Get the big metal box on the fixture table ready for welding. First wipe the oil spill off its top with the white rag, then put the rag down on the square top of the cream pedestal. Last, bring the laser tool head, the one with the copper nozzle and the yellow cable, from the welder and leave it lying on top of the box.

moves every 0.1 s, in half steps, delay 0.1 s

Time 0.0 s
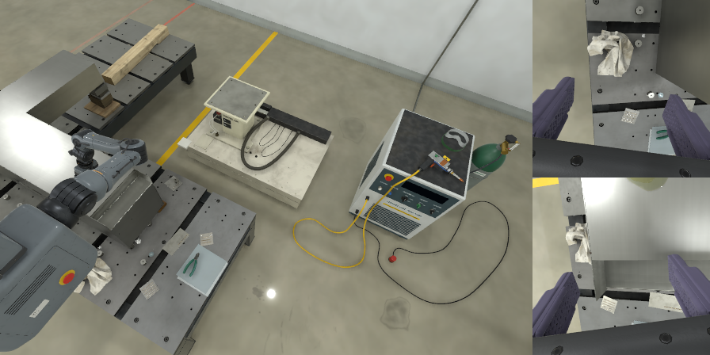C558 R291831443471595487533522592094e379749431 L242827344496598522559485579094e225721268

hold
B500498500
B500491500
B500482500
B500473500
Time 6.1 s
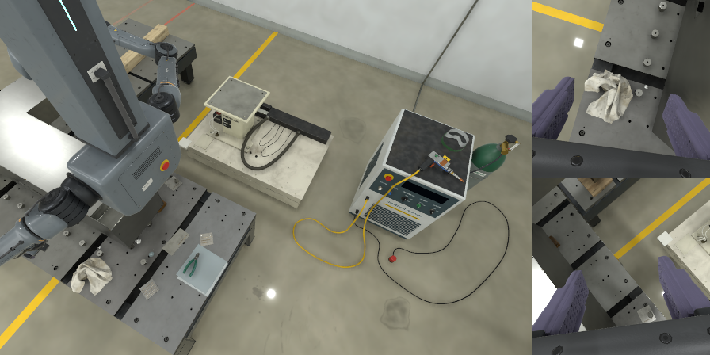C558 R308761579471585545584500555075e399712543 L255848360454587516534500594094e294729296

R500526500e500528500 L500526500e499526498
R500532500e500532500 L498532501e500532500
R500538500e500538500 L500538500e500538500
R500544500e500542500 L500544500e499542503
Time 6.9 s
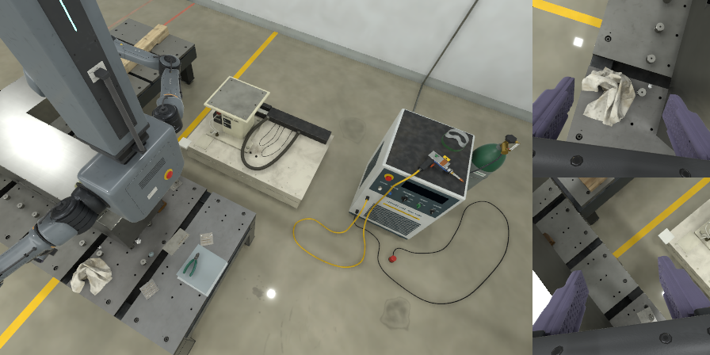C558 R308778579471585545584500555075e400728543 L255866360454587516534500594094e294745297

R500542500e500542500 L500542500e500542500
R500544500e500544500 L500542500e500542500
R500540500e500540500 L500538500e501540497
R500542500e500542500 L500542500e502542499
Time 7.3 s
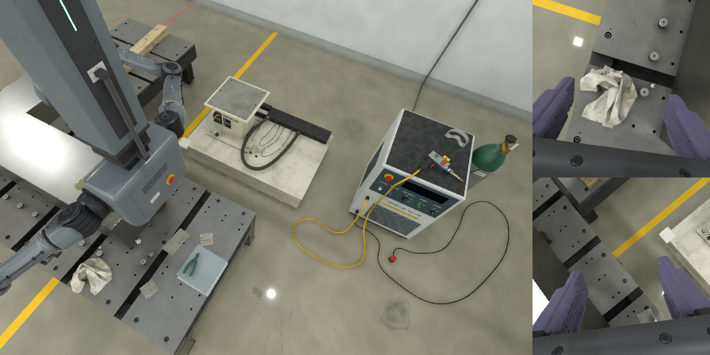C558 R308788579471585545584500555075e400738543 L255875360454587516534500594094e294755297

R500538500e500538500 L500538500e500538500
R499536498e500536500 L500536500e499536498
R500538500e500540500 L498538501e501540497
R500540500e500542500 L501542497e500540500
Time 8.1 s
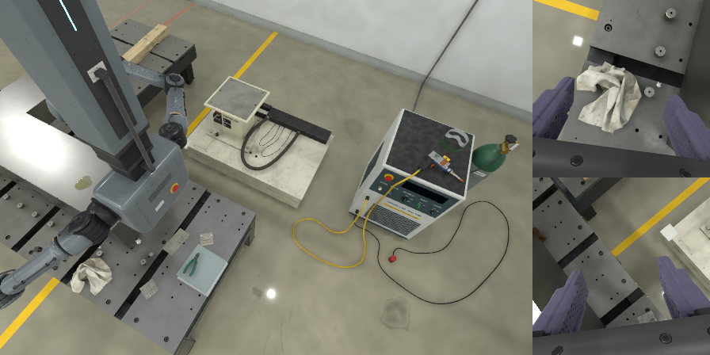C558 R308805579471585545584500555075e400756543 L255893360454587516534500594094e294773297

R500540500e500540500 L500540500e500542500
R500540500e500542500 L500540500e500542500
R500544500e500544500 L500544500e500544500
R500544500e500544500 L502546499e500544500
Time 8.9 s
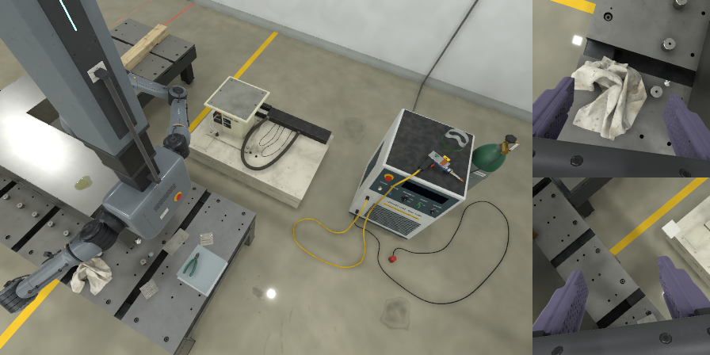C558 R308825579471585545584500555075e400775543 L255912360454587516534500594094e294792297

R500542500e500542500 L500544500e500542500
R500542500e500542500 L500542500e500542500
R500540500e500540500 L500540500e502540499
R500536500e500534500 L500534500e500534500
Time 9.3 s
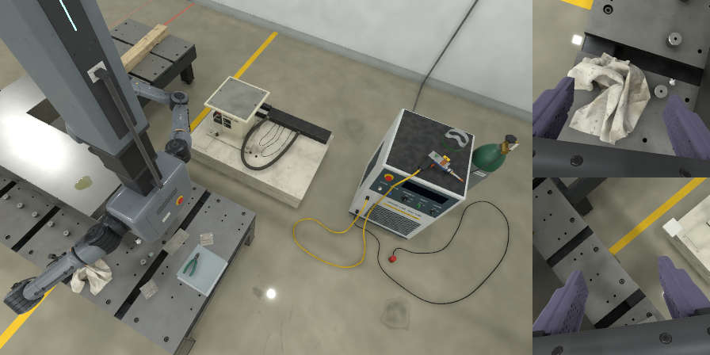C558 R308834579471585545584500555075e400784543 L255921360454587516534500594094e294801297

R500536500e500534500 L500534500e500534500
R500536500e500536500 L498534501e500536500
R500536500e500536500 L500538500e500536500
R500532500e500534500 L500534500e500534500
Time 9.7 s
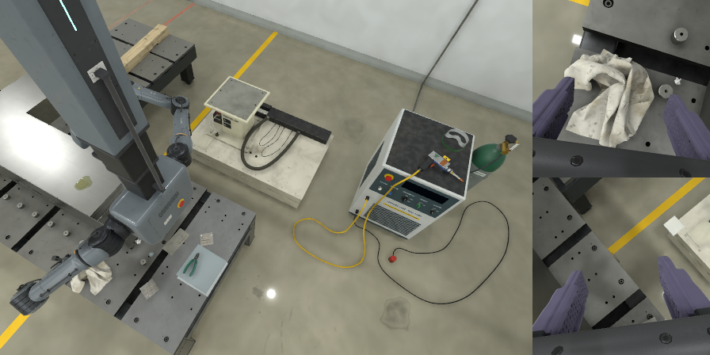C558 R308842579471585545584500555075e400792543 L255929360454587516534500594094e294809297

R500532500e500534500 L500532500e499532498
R500532500e498536501 L500530500e501534496
R500528500e498536501 L500528500e504534492
R500522500e498526501 L500522500e502526495
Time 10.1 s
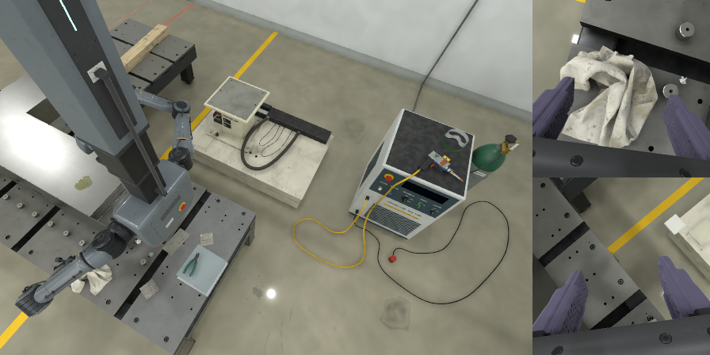C558 R308849579471585545584500555075e400800543 L255937360454587516534500594094e294817296

R500514500e500516500 L500516500e500516500
R500508500
hold
hold
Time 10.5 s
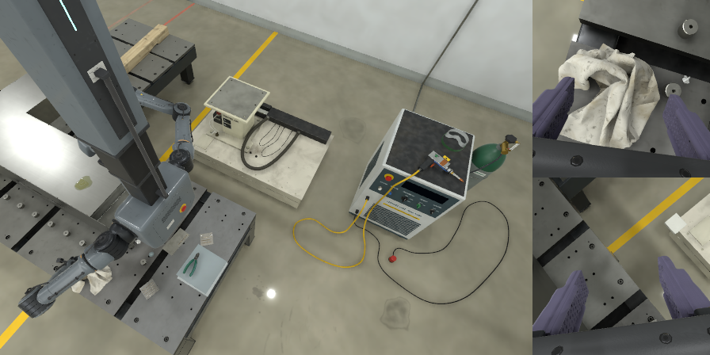C558 R308851579471585545584500555075e399804543 L255939360454587516534500594094e295821296

hold
L501522502
L499544503
L501568502503500501500
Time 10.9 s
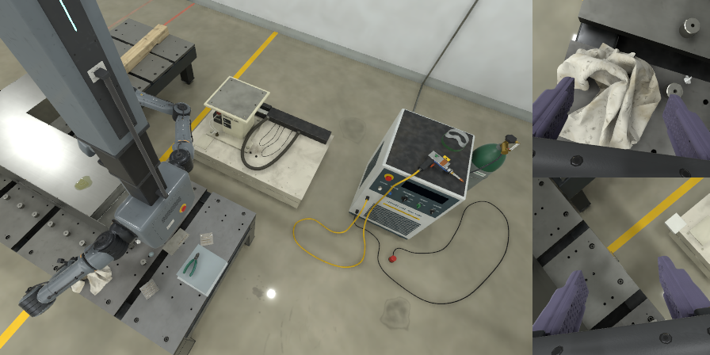C558 R308852579471585545584500555075e399804543 L255942360454587516534500594094e294822297

L501582502503502501500
L503590501
L499586504501502502500
L498578505e507562538
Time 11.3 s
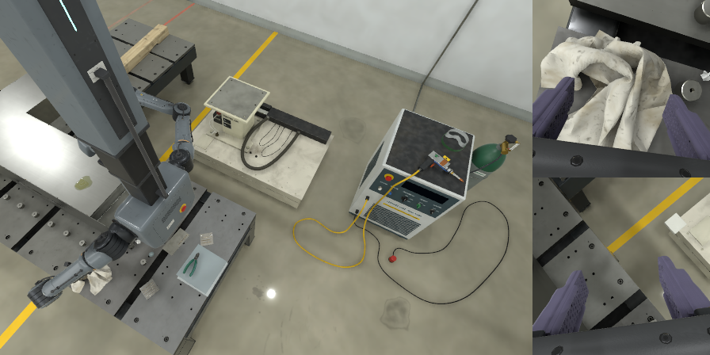C558 R308852579471585545584500555075e399804543 L255961360454587518535500594094e291832306

L499572503
L498564501
L497554503
L496544501
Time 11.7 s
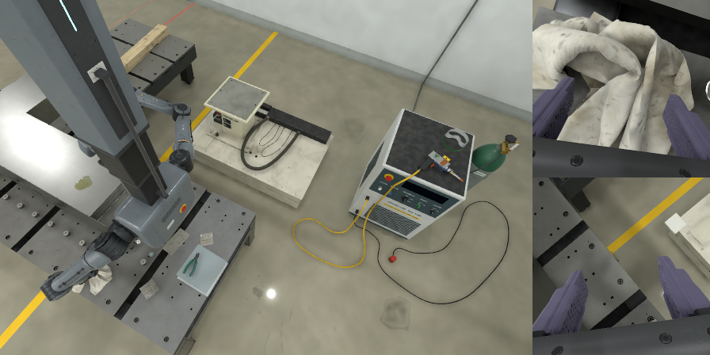C558 R308852579471585545584500555075e399804543 L254976361454587518536500593094e293845314

L496536501
L498520501
hold
hold
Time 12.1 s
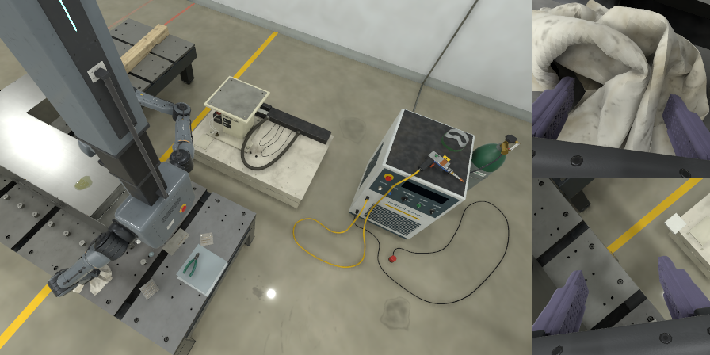C558 R308852579471585545584500555075e399804543 L253982362454587518535500593094e295851319

L499500498500500500460
L500500500500500500460
L500500500500500500460
L500500500
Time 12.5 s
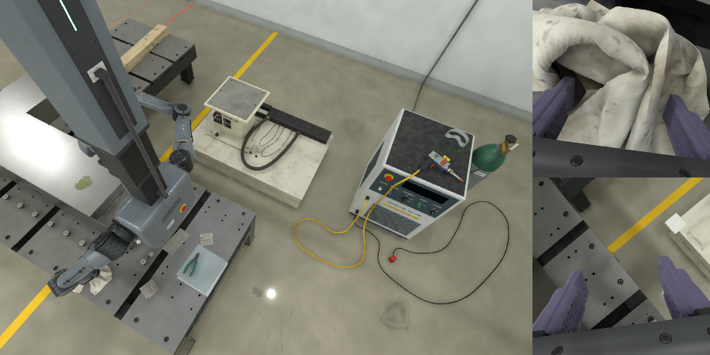C558 R308852579471585545584500555075e399804543 L253982361454587518535500593094e295851319

L500500500500500500460
L500500500500500500460
L500500500500500500490
L500500500500500500490
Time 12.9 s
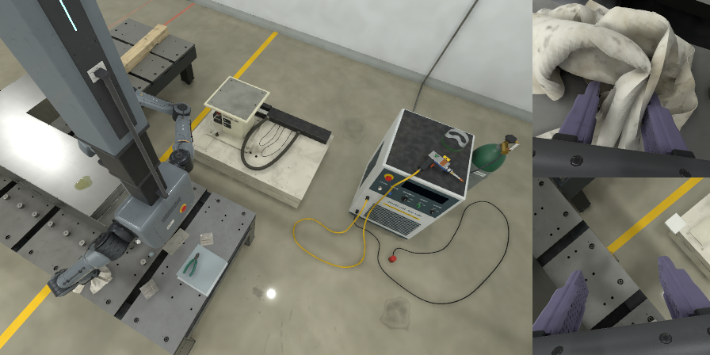C558 R308852579471585545584500555075e399804543 L253982361454587518535500593037e295851319

L500500500500500500490
L500500500500500500490
L500500500500500500490
L500500500500500500490
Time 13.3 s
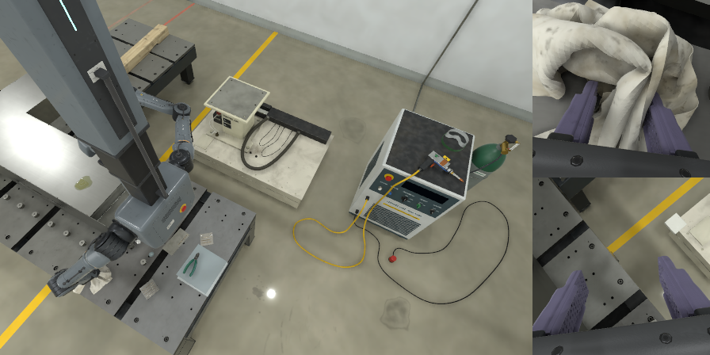C558 R308852579471585545584500555075e399804543 L253982361454587518535500594049e295851319

L500500500500500500490
L500500500500500500490
hold
L500500500500500500490
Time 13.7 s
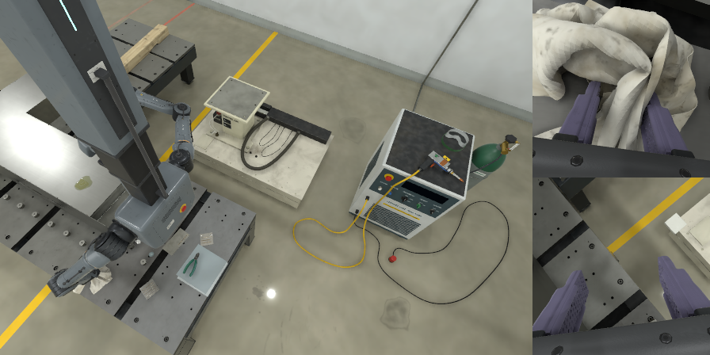C558 R308852579471585545584500555075e399804543 L253982361454587518535500594039e295851319

L500500500500500500490
L500500500500500500490
L500502500500500500490
L500502500500500500490
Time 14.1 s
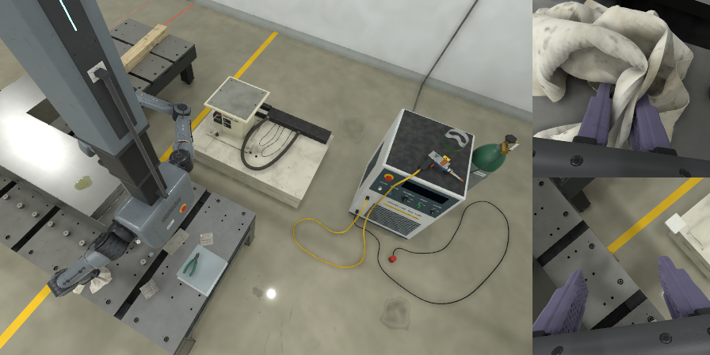C558 R308852579471585545584500555075e399804543 L253982361454587518535500594019e295851319

L502500499500500500490
L500500500500500500493
L500500500500500500495
hold
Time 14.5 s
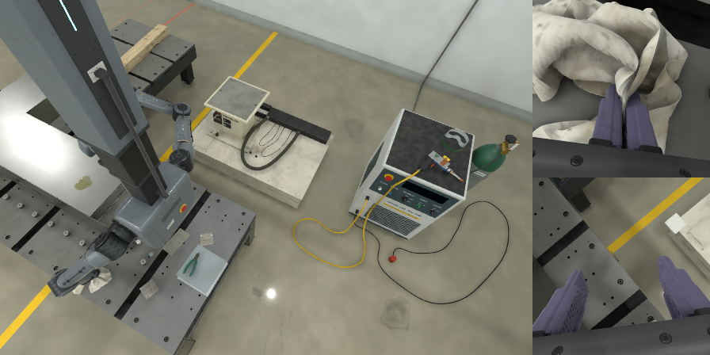C558 R308852579471585545584500555075e399804543 L253982361454587518535500594007e295851319

hold
hold
hold
hold
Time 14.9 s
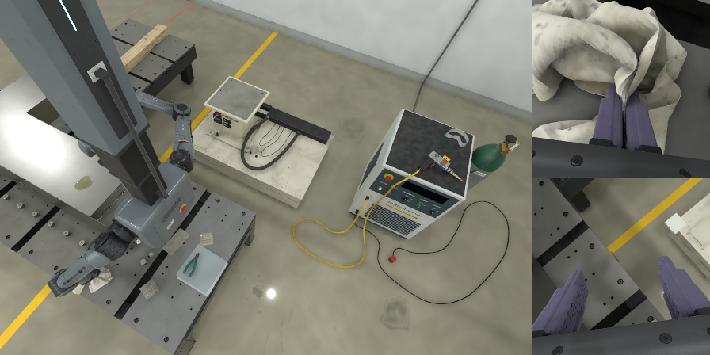C558 R308852579471585545584500555075e399804543 L253982361454587518535499593007e295851319

L494476502
L492448507
L486422509
L484406510
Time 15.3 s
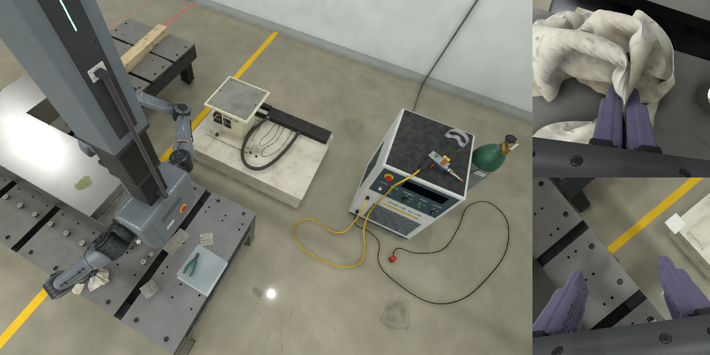C558 R308852579471585545584500555075e399804543 L252974362454587518535500593007e293847316

L483398512499500498500
L484396514e491432461
L482396515e496434463
L484396514e502442463
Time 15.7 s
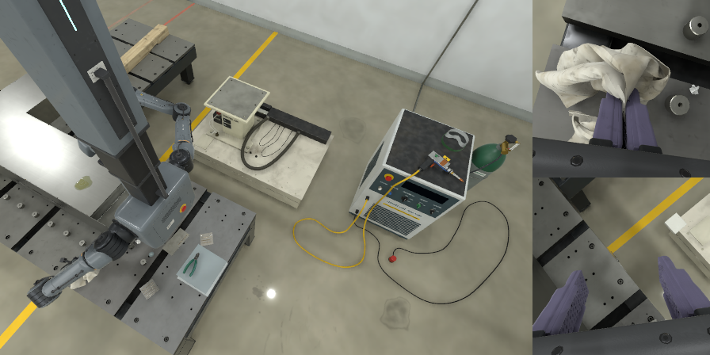C558 R308852579471585545584500555075e399804543 L249951365454587518535500594007e291832306

L484398514
R500500500 L484398516499502498500
L482396517
L483396518500502500500
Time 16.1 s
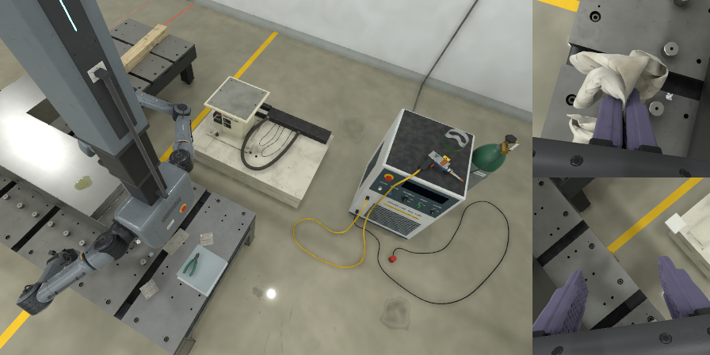C558 R308852579471585545584500555075e399804543 L245928368454587518536499593007e292820298

L483396518500502500500
L483398518500504500500
L482398521500504500500e499464496
L482398523500504500500e495464504
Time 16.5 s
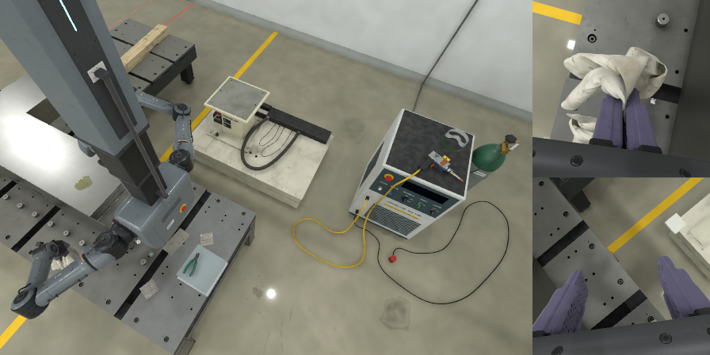C558 R308852579471585545584500555075e399804543 L242905372454587520539499592007e295812294

L482398523501504502500
L484398522501504502500
L484398522500504500500
L483396525500504500500
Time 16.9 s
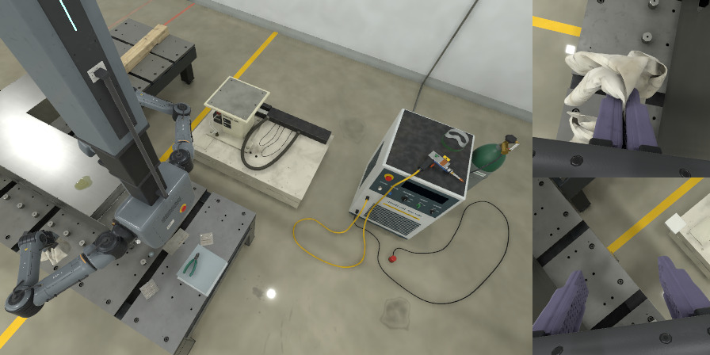C558 R308852579471585545584500555075e399804543 L238882377454586522542499591007e294805293

L483398525501504502500
L485398524501506502500e489464517
L484398522
L483398525500504500500
